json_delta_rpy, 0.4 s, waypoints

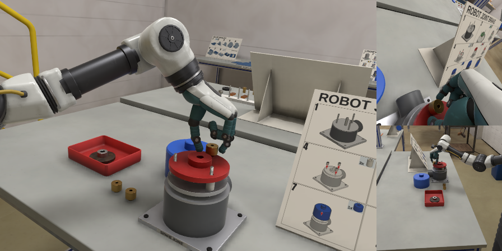R 565 -621 150, -1 0 -100, 64 -77 0, 18, tips 14 24 124, 15 70 125, 6 43 74, -10 41 66, -22 40 59. Base. Camera 80 -902 387, 77 54 -33, 60 -80 8

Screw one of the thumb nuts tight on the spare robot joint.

{"arm": {"position": {"x": 0.7, "y": -0.7, "z": 0.6}, "rotation": {"roll": -0.2, "pitch": -0.5, "yaw": 18.5}, "thumb": {"thumb_x": 0.2, "thumb_y": 0.3, "thumb_z": 0.1}, "index": {"index_x": -0.2, "index_y": -0.5, "index_z": -0.1}, "middle": {"middle_x": -0.3, "middle_y": 0.3, "middle_z": -0.2}, "ring": {"ring_x": 0.0, "ring_y": -1.0, "ring_z": -0.2}, "little": {"little_x": 0.0, "little_y": -1.0, "little_z": 0.8}}, "base": {"forward": -0.1, "left": 0.0, "turn_left": 0.0}}
